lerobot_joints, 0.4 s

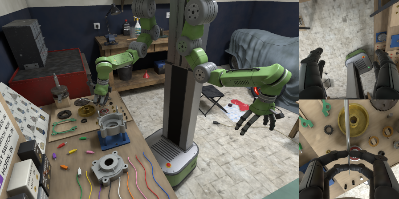R joints -15 -25 75 46 133 109 -60, 489 -143 88, 14 -17 -97, -78 -63 0, 0, tips 19 -9 130, 18 8 130, -18 7 130, -18 -7 130. L joints 85 -17 52 76 58 -145 121, 114 573 127, 0 0 -100, 85 -53 0, 126, tips 18 74 147, 18 -74 147, -18 -74 147, -18 74 147. Torso joints 771. Base. Camera 864 680 645, -58 -62 -52, -73 69 -1
{"right_j1.pos": -14.7, "right_j2.pos": -25.5, "right_j3.pos": 74.8, "right_j4.pos": 45.6, "right_j5.pos": 133.3, "right_j6.pos": 108.8, "right_j7.pos": -59.5, "right_grip.pos": 0, "right_thumb_x.pos": 18.8, "right_thumb_y.pos": -8.6, "right_thumb_z.pos": 129.6, "right_index_x.pos": 18.4, "right_index_y.pos": 7.9, "right_index_z.pos": 129.9, "right_middle_x.pos": -18.4, "right_middle_y.pos": 7.0, "right_middle_z.pos": 129.9, "right_ring_x.pos": -18.4, "right_ring_y.pos": -7.3, "right_ring_z.pos": 130.0, "left_j1.pos": 85.1, "left_j2.pos": -16.7, "left_j3.pos": 51.9, "left_j4.pos": 76.5, "left_j5.pos": 58.2, "left_j6.pos": -145.3, "left_j7.pos": 121.3, "left_grip.pos": 100, "left_thumb_x.pos": 18.4, "left_thumb_y.pos": 74.0, "left_thumb_z.pos": 146.6, "left_index_x.pos": 18.4, "left_index_y.pos": -74.1, "left_index_z.pos": 146.5, "left_middle_x.pos": -18.4, "left_middle_y.pos": -74.1, "left_middle_z.pos": 146.5, "left_ring_x.pos": -18.4, "left_ring_y.pos": 74.1, "left_ring_z.pos": 146.5, "t1.pos": 771.0, "forward.pos": 0.0, "left.pos": 0.0, "turn_left.pos": 0.0}

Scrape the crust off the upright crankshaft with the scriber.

{"right_j1.pos": -12.8, "right_j2.pos": -35.6, "right_j3.pos": 75.4, "right_j4.pos": 56.9, "right_j5.pos": 120.6, "right_j6.pos": 93.6, "right_j7.pos": -57.1, "right_grip.pos": 0, "right_thumb_x.pos": 18.8, "right_thumb_y.pos": 3.9, "right_thumb_z.pos": 121.1, "right_index_x.pos": 18.4, "right_index_y.pos": -11.6, "right_index_z.pos": 115.9, "right_middle_x.pos": -18.4, "right_middle_y.pos": -12.5, "right_middle_z.pos": 115.4, "right_ring_x.pos": -18.4, "right_ring_y.pos": 13.2, "right_ring_z.pos": 115.0, "left_j1.pos": 85.0, "left_j2.pos": -16.7, "left_j3.pos": 51.9, "left_j4.pos": 76.5, "left_j5.pos": 58.2, "left_j6.pos": -145.3, "left_j7.pos": 121.3, "left_grip.pos": 100, "left_thumb_x.pos": 18.4, "left_thumb_y.pos": 74.0, "left_thumb_z.pos": 146.6, "left_index_x.pos": 18.4, "left_index_y.pos": -74.1, "left_index_z.pos": 146.5, "left_middle_x.pos": -18.4, "left_middle_y.pos": -74.1, "left_middle_z.pos": 146.5, "left_ring_x.pos": -18.4, "left_ring_y.pos": 74.1, "left_ring_z.pos": 146.5, "t1.pos": 771.0, "forward.pos": 0.1, "left.pos": 0.0, "turn_left.pos": 0.0}
